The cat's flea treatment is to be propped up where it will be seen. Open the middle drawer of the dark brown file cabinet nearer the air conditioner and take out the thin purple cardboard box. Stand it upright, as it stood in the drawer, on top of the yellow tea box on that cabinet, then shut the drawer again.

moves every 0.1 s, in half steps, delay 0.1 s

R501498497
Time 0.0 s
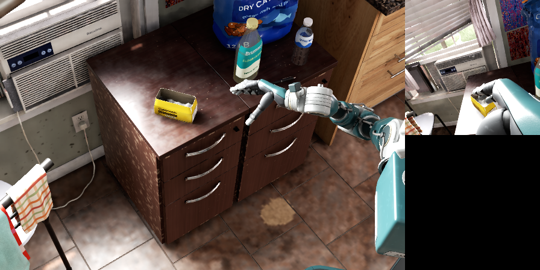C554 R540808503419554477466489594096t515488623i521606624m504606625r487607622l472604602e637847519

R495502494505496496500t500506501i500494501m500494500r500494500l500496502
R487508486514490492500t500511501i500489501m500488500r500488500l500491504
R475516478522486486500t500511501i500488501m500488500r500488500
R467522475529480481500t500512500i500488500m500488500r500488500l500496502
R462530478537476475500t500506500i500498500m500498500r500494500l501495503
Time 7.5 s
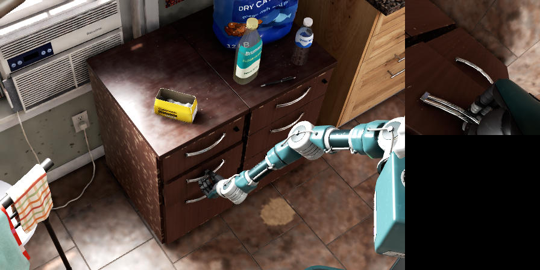C554 R521940528444517581510599486000t516538624i521551626m504548623r487552622l472551610e596846499

R550498425m500496498
R554498419i497477488
R555498418e512510497
R554496419
R550496421
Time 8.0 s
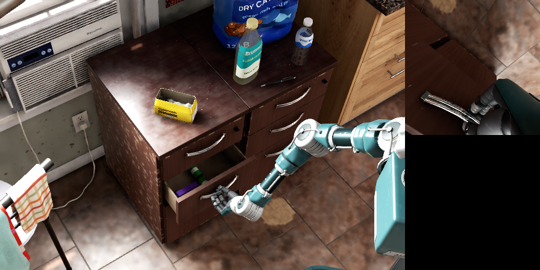C554 R534940510444518581511598486000t516539623i521551625m505548623r487552622l472551610e601848502

R547496429
R539496436500504504500
R530496449
R521496464
R511496480
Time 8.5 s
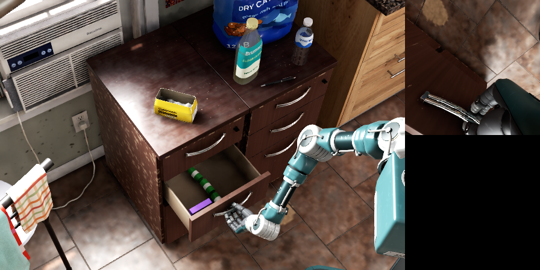C554 R545940493444518581511598486000t516539623i521551625m505548623r487552622l472551610e604851499

Rt504534481i497477489m499497498r502492496l501496498
hold
R498496496
Rt502525488i498483492m500498499r501495498l501497499
R500494496t501508498i499495498m500499500r500499500l500499500
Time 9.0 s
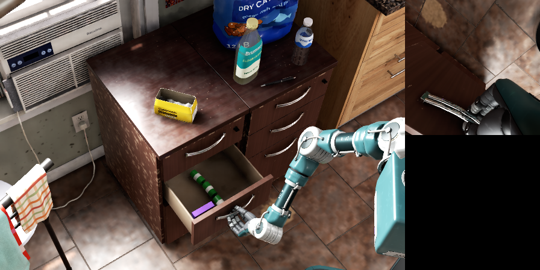C554 R547940491444517581511598486000t516538623i521552626m504548623r488552622l472551609e604852499

R499494494t500499500i500501500m500501500r500501500l500501500
R499496494i501501500m500501500r500501500l500502500
R501496493t500499500i500501500m500502500r500501499l500502500
R503498492t500498499i500501499m500502499r500501499l500502500
R504498489t500493500i500509500m500508500r500505500l501505500
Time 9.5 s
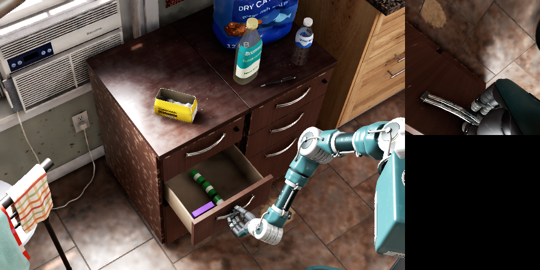C554 R547940490445517582509599486001t516537624i522555627m504551624r488555623l472553610e604852498

R512498477t500488501i500516500m501515501r500510499l500515500
R519496465496504502500t500484501i500518499m500520500r500516499l499518500
R515486460483514510500t499484501i500515499m501522500r501517498l499518500
R505474463469522518500t499490500i500508499m500513500r500512500l500513499
R497464464460530522500t500497500m500504501
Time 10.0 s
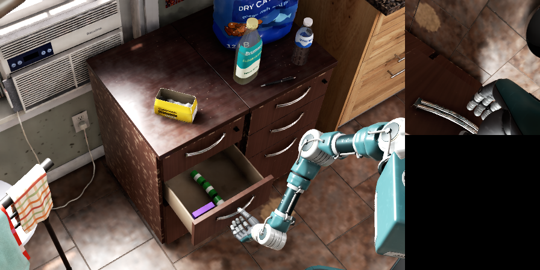C554 R550938484448520583505598480039t515520624i521574625m504574624r488572621l472573610e605853498

R492460467454536525500e515486533
R486456469451538528500m500498501
R484454474451538528500
R483456481453540528500
R480460489455544527500
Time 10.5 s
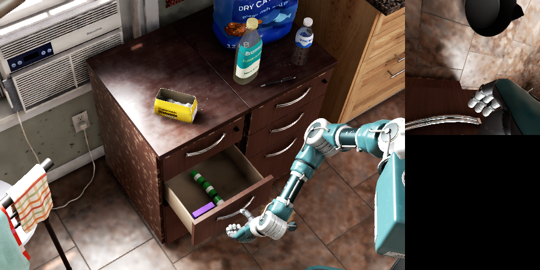C554 R548929475467546583471579445046t515517624i521577625m504577625r488578622l472580609e610850506

R477464497457546526500
R474466505460548524500
R473466508460548522500
R473466508460550522500
R474468511460550522500e522496514
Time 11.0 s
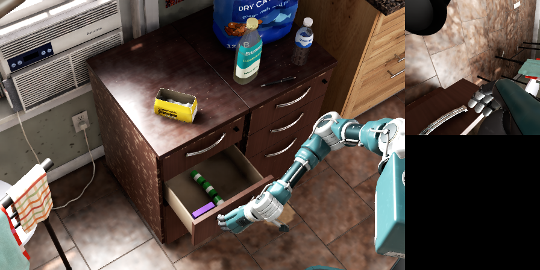C554 R542920474487572569431543442046t515517624i521577625m504577625r488578622l472580609e618849511

R474472516459550521500
R473478519460550518500
R474486520461552515500
R473490523461554515500
R476492524460554513500
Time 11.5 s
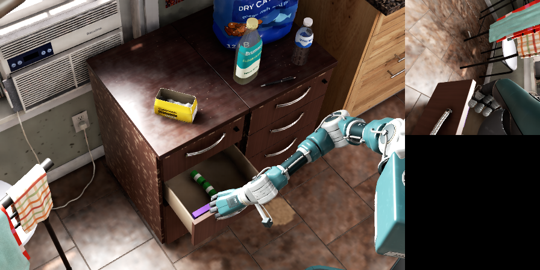C554 R535914478499592540405511472046t515517624i521577625m504577625r488578622l472580609e623850513

R478494523460552513500
R478494523460552513500
R478496525459552512500
R478498525457552512500
R480498524457552512500e518514486
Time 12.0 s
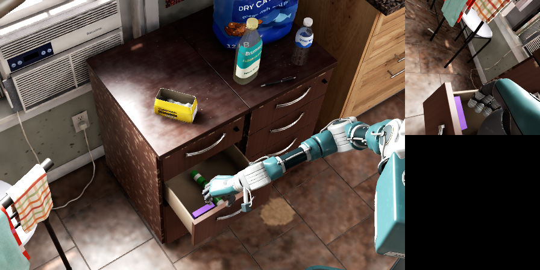C554 R528913483498600503402497520046t515517624i521577625m504577625r488578622l472580609e629854510

R482498523457552512500
R485498524458550514500
R484498523458548514500
R486498522459546512500
R488498516463542510500
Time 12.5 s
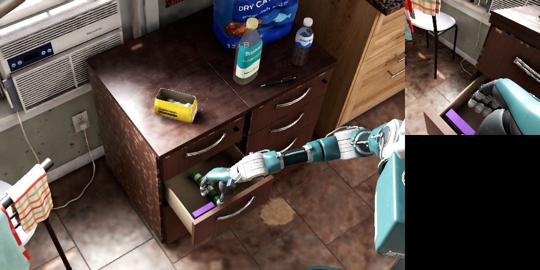C554 R522912489479592468422504563046t515517624i521577625m504577625r488578622l472580609e634859505

R491500515469536509500
R491500510474528510500
R494498507480522509500
R496500506487516506500
R499500503495508502500
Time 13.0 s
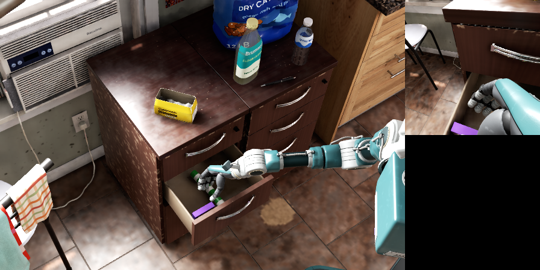C554 R519912492459578453443518580046t515517624i521577625m504577625r488578622l472580609e636863498

R500498500
R501498497500500500500
hold
R499504498
R491522495502500499500
R483546492
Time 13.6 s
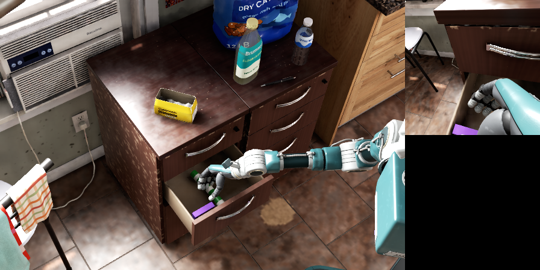C554 R518912493456576452446520582046t515517624i521577625m504577625r488578622l472580609e636864496

R478564490504498500500
R479572492e463506477
R486568493e467504480
R496560495e476504480
R501546497e482502484
